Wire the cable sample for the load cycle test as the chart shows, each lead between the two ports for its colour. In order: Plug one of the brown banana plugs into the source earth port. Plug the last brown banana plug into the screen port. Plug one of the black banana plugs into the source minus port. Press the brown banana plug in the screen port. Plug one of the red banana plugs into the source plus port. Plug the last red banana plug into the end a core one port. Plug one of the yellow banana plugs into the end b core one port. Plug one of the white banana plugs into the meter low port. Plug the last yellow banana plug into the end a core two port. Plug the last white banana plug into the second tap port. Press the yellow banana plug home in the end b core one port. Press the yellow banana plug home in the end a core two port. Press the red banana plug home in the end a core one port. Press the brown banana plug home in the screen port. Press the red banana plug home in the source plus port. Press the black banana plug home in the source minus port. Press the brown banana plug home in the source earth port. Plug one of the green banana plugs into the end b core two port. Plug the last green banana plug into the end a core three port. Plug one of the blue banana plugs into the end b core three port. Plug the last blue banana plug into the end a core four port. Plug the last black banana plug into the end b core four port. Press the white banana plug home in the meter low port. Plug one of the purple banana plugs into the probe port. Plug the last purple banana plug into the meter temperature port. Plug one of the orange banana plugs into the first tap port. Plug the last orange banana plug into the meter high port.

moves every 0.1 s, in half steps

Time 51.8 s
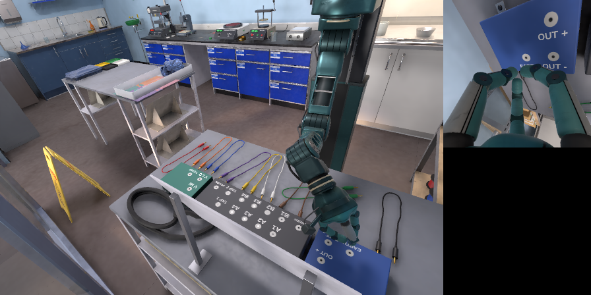C537 R560641326541587474497530595009t500492653i513507652m487508653e565615414

R502520498
hold
hold
R500500500
R500500500
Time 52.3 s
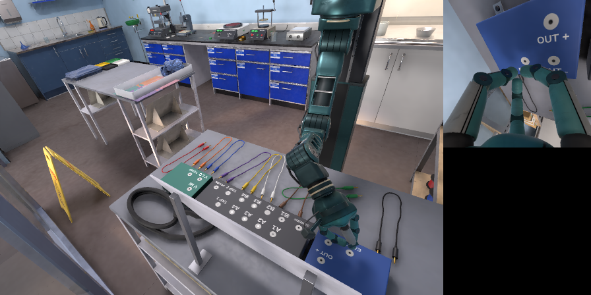C537 R560644326541587473497531595009t500492653i513507652m487508653e565615414

R500490500e500490500
R500472500e500474500
R500458500e500460500
R500452500e500456500
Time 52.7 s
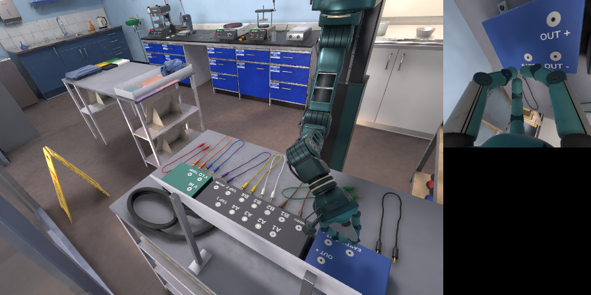C537 R560639325541587473497531595009t500492653i513507652m487508653e565610414

R500452500e500456500
R500460500e500458500
R500476500e500468502
hold
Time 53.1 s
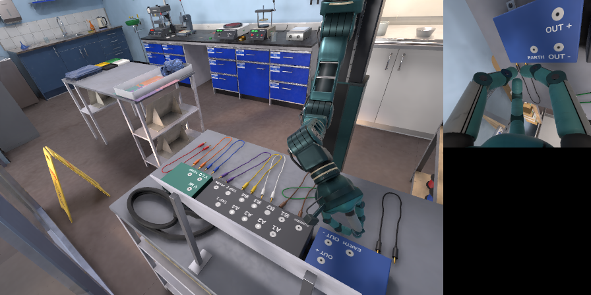C537 R560630325541587473497531595009t500492653i513507652m487508653e565602414

hold
hold
hold
hold
Rt500497501i502501501m498501501
